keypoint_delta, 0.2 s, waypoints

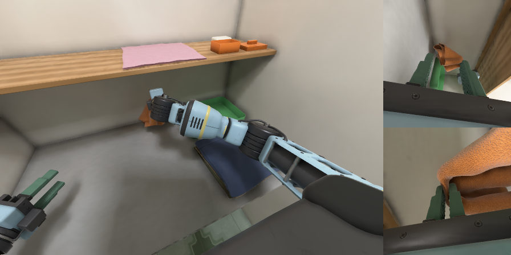R -158 321 547, -32 35 88, 16 94 -31, 9. L -390 373 189, 8 12 99, 21 -97 11, 46. Base. Head -22 42. Camera 1327, 0 67 74, 100 0 0

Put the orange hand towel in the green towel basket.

R493501497501503499499494502 L499501500500499500500499500 B500500500 E501500
